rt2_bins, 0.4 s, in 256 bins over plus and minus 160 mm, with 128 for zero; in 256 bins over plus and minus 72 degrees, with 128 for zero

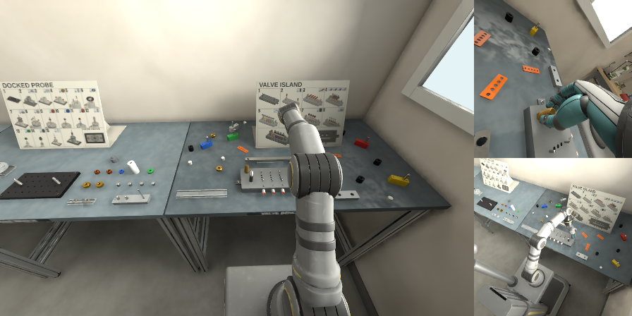R 481 -122 60, 0 0 -100, -72 -69 0, 15, tips 14 24 105, 18 52 105, 4 52 105. Base. Camera 22 156 552, 72 -2 -70, -3 -100 0

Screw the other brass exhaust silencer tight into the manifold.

0 128 128 128 128 128 128 168 127 124 128 128 132 128 128 132 128 128 128 128
